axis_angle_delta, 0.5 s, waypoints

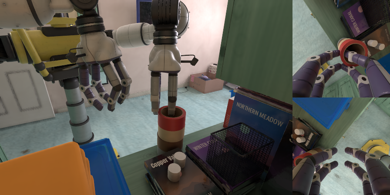R 708 -59 223, 12 6 -99, -91 -40 -14, 26, tips 30 -26 235, 29 26 235, -29 25 234, -29 -25 234. L 829 103 179, 9 -9 -99, 66 -74 13, 5, tips 29 17 233, 29 -14 233, -29 -9 234, -29 10 234. Camera 1203 -301 482, -69 59 -42, 65 76 -2

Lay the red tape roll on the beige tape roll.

right position: 0.0 0.0 0.0; gripper: 2.6; thumb: 0.0 0.0 0.0; index: 0.0 0.0 0.0; middle: 0.0 -0.1 0.0; ring: 0.0 0.0 0.0
left position: -0.2 -0.2 0.6; rotation: -0.36 -0.90 -0.27 0.1; gripper: 1.2; thumb: 0.0 0.5 0.0; index: 0.0 -0.5 0.0; middle: 0.0 -0.5 0.0; ring: 0.0 0.4 0.0
